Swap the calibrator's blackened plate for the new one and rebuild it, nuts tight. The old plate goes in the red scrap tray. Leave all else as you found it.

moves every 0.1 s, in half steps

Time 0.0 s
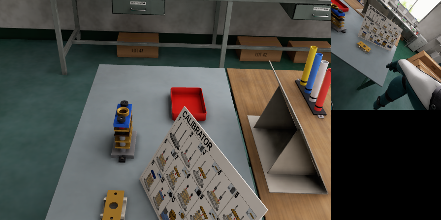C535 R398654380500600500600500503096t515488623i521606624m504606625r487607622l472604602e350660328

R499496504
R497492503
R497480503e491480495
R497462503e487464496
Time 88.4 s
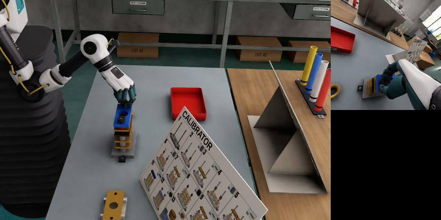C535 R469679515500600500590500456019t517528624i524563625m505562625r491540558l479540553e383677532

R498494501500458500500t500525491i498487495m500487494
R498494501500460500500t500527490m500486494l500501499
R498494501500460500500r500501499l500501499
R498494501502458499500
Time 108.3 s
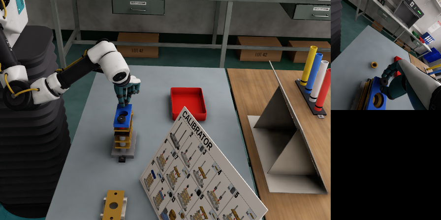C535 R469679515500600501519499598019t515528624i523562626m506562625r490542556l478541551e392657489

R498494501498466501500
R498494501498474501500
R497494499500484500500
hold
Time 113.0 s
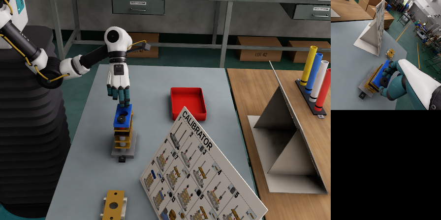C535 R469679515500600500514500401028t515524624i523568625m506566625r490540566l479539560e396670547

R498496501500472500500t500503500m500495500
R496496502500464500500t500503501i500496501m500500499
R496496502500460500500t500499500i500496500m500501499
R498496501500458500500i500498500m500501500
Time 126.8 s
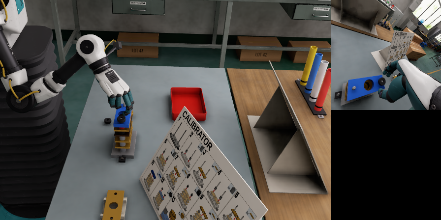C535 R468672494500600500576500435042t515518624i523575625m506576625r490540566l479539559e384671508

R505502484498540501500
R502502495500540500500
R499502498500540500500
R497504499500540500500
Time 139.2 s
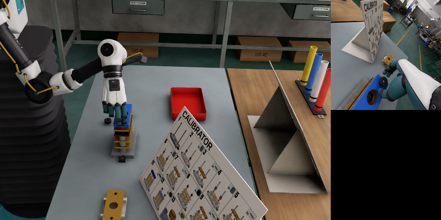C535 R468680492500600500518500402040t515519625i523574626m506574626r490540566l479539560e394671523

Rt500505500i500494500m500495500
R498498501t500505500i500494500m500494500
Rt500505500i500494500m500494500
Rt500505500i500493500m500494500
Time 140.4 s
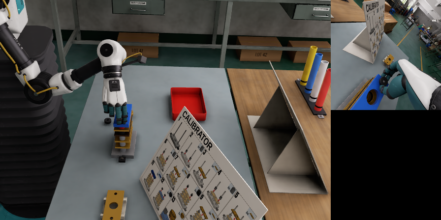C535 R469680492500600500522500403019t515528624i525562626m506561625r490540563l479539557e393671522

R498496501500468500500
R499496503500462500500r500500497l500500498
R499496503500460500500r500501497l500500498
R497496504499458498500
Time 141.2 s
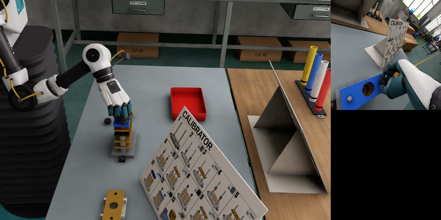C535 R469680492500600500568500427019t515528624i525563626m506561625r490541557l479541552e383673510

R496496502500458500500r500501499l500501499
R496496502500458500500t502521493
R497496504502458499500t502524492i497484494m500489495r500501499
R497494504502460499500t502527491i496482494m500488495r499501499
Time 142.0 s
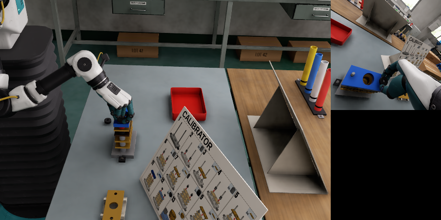C535 R469680492500600500596500471019t516529624i524564626m506562625r490543556l478542551e372664486

R497496504500458500500
R497496504502460499500
R497496504502460499500
R496494502501460502500
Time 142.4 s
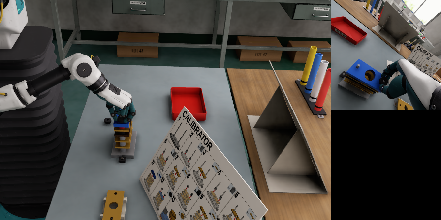C535 R469680492501600500600499502018t515529624i525563626m507562625r489543556l478542551e369654474

R496494502501458502500
R497494504500458500500
R496494502500458500500
R495494503500460500500
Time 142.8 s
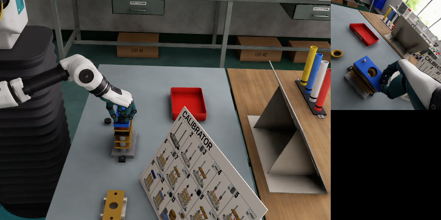C535 R469680492500600500595500530018t514529624i525563626m507563625r489543556l478542551e369645467

R496494502500460500500
R496494502500458500500
R496494502502458499500
R496494502500458500500
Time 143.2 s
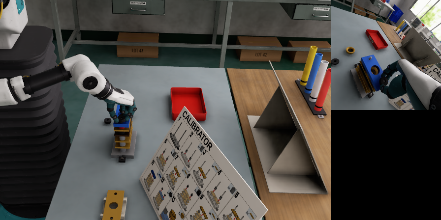C535 R469680492500600500584500555018t514529624i525563626m507563625r489543556l478542551e371641465

R496494502500458500500
R496494502501458502500
R496494500501460502500
R496494500500458500500t505527490m499485493
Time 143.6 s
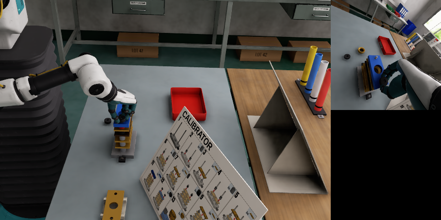C535 R469680492500600501565499576018t514529624i525563626m507563625r489543556l478542551e376642467

R496494500498458501500
R496494500498458501500
R494494501498458501500
R494494501500458500500
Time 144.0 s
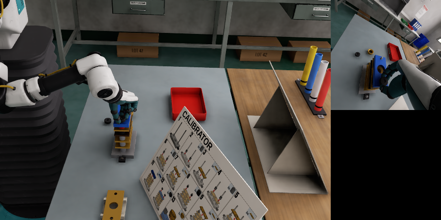C535 R469680492501600500542500591018t515529624i525563626m506562625r489543556l478542551e383645471

R494494501501458502500
R494494501499458503500
R494494501498460501500
R496494500498464501500
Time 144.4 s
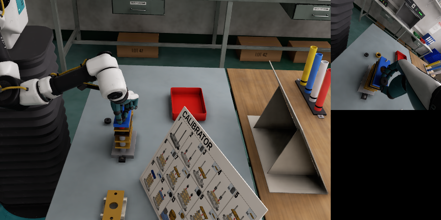C535 R469680492501600501515499599018t515529624i525562626m506562625r489543556l478542551e391647477

R495494498498472501500
R495494498499480503500
R495494498498488501500
R495494498498494501500
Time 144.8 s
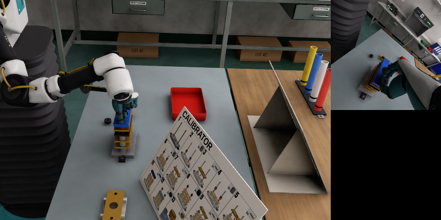C535 R469680492500600501500499600018t515529624i525563626m506562625r489543556l478542551e396648481

hold
hold
R496494500498508501500t504521493i497486495m499489495
R496494500498518501500t501507499i499495499m500496499
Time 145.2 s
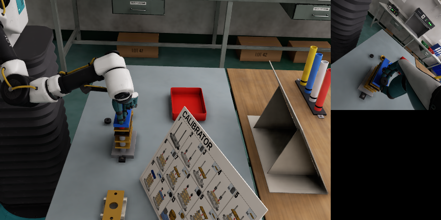C535 R469680492500600501500499600018t515529624i525563626m506562625r489543556l478542551e396648481

R495494498498534501500t500499500i500501500m500501500
R495494498498548501500t500497500i500503500m501503500
R495496498501562502500t501495499i500505499m500504499
R496496500500570500500t501488500i500514499m500511499r500500503l500498504
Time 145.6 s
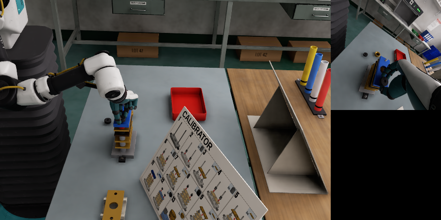C535 R468679492500600500528500596026t514526624i525566626m506567626r489543556l478542551e387646474

R498498501500574500500t501492500i499512499m500511499r500499504l500499503
R499496503500576500500i499507499m500509499r500498507l501498506
R501496502500574500500i499500500m500502500r500499504
R501496502500574500500t500501500m500498500r500501503l500500503
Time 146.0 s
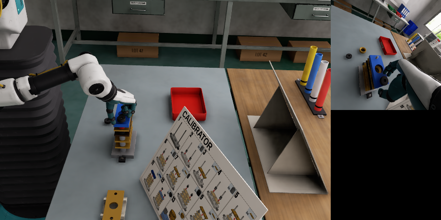C535 R468679492499600500571501570044t515518624i524577625m506578625r490541562l479539557e374641466

R502498504499572498500r500500502l500500502
R500498504499574498500i500499500r500500502
R499498503499574498500
R499498503500574500500r500500501l501500501
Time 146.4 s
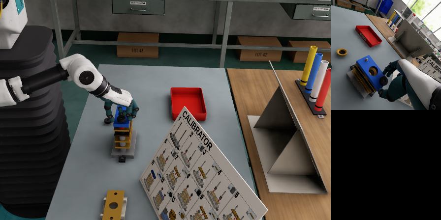C535 R468679492500600500596500529042t515519624i524575625m506575625r490541564l478539559e368644466

R501498502500574500500r500499501
R501498502500574500500
R501498502500574500500r500499501
R499498503498572501500
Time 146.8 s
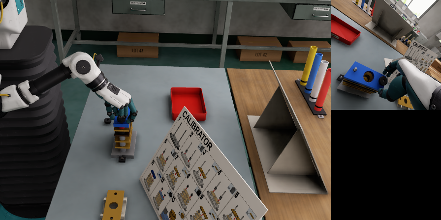C535 R469679491501600501598499480042t515519624i524575625m506575625r490540566l479539559e371661482

R499498503499572503500
R499500503499572503500
R500500504499572503500
R500500504499574503500
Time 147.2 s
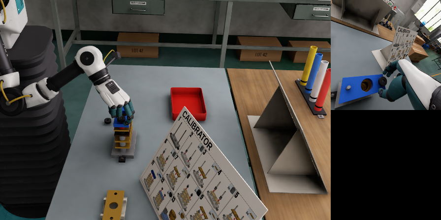C535 R468679491501600501577500436042t515519624i524575625m506575625r490540566l479539559e380672504

R500498504499574503500
R499498503499572503500
R500498504499564503500
R500498504498556501500
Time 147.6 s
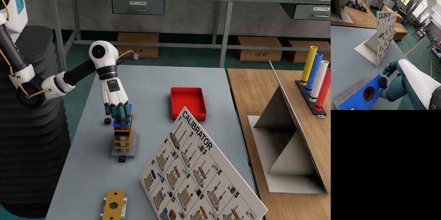C535 R469679492501600500539500408042t515519624i524575625m506575625r490540566l479539559e390672519

R497496504498542501500
R497496504500528500500
hold
hold
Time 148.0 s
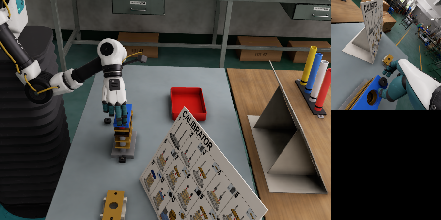C535 R469679492501600500518500402042t515519624i524575625m506575625r490540566l479539559e394671523

hold
R498498501t500505500i500495500m500496500
R498500501
Ri500495500m500496500
Rt500504500i500495500m500496500
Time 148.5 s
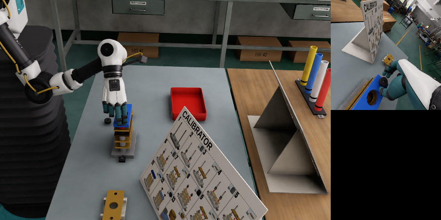C535 R469680492501600500518500402033t515523624i524570625m506572625r490540566l479539559e394671522

R499496503500496500500t500504500i500495500m500496500
R499496503500490500500t500504500i500495500m500496500
R498496501500480500500t500499500i500495500m500496500
R498496501500472500500i500495500m500496500
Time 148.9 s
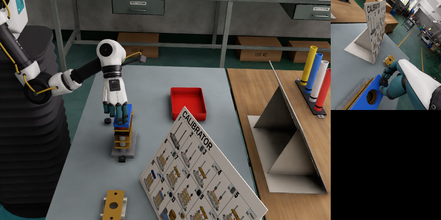C535 R469680492500600500525500403025t515525625i524565626m506567625r490540566l479539559e393671522

R498496501500466500500i500497500m500496500
R499496503500462500500i499500500m500496501
R497496504500460500500m500496500
R497496504500458500500m500495500
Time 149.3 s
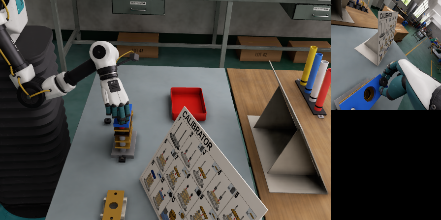C535 R469680492500600500548500412024t515524624i523564626m506562626r490540566l479539559e388673517

R497496504500458500500t500507499i500494499m500497499
R497496504499458498500t501518496i499489497m500493497r500501498l500500498
R497496504499458498500t502527492i498484495m499489494r500500497
R497496504500458500500t503527490i498484494m499488493l501500497
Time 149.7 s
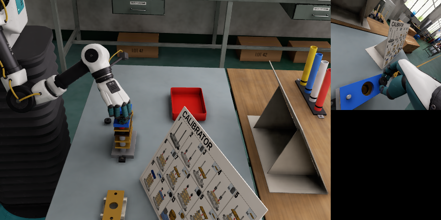C535 R469680492500600500570500429019t515527624i524563626m506561625r490541564l479539558e382673509

R499496503500460500500t502524492m499488494r500500497
R499494503502460499500t501520494i498485495m500490496r500500497l501501497
R499496503502458499500
R499496503500458500500t502520494r500500497l500500498
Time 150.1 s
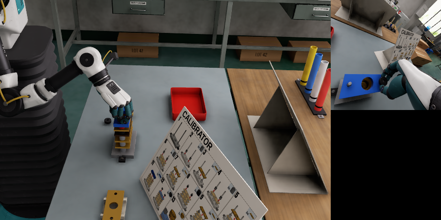C535 R469680492500600500587500451019t515528624i525563626m506561625r490540561l479540555e377669497

R497496504500458500500t503523492i496484495m500488495l500500498
R497494504500458500500t503526491i496483494m500487494r500501497l500500498
R497494504502460499500t503527490i496482493m500486493l500501498
R497496504502460499500r500501498
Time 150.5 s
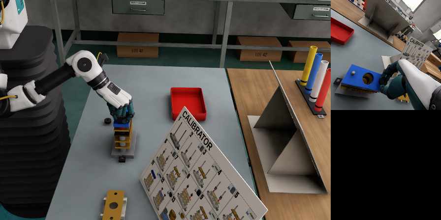C535 R469679492500600500597500477019t515528624i525563626m507561625r490541558l479540552e372662484

R497496504500458500500r500501498l500501499
R497494504500458500500
R496496504500458500500
R496496504502460499500t504527490r500502499l500501499
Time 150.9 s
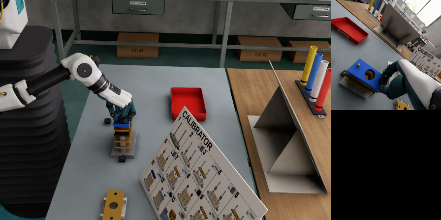C535 R469679492500600500600500505019t515528624i525563626m507561625r490542556l478541551e369653473

R495496503502458499500
R495494503500458500500
R495494503500458500500
R496494504501460502500
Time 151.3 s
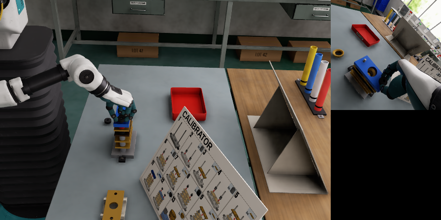C535 R469679492500600500594500533019t515529624i525563626m507562625r490543556l478542551e368643466

R495494503501460502500
R495494503500458500500
R495494503500458500500
R495494503500458500500
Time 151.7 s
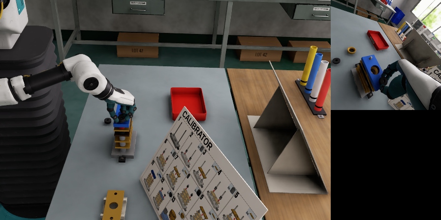C535 R469679492500600500582500557019t515529624i525563626m507562625r490543556l478542551e371640464

R492494502500458500500
R492494502500458500500
R492494502499458503500
R492494502499458503500t506526491i496481493m498484493
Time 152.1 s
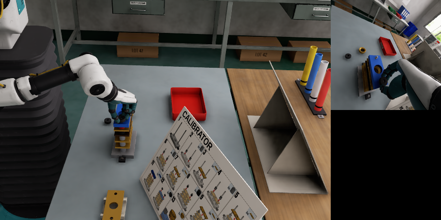C535 R469679492501600500563499578019t514529624i525563626m507562625r490543555l478542551e376642467

R494494501501458502500
R494494501500458500500
R494494501498458501500
R494494501498458501500
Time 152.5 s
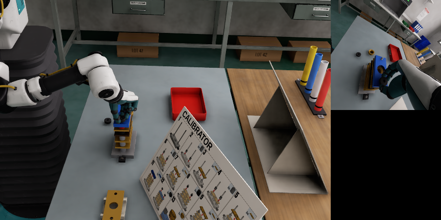C535 R469679492501600501538499592018t516529624i523563626m505561625r490543555l478542551e384645472

R494494501499458503500
R493494499499458503500
R493494499498462501500t503526490m501487494
R493494499498466501500
